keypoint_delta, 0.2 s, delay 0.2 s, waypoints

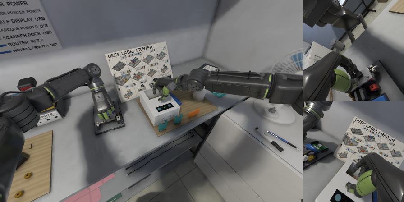R 30 409 467, -33 94 7, -54 -26 80, 18, tips 15 24 124, 15 70 125, 6 44 74, -10 40 66, -21 39 60. L -222 482 388, 9 100 3, -38 1 92, 9, tips 15 -34 124, 24 -58 125, 6 -58 125, -10 -43 56, -22 -42 51. Base. Head 0 44. Camera 1381, 0 69 72, 100 0 0

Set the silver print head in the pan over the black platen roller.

R510495500508505487491496515t500486500i500513500m500499499r500500499l500500500 L500500500503501492497501508t500494498i499503499m500503499r500500500l500500500 B500500500 E501500
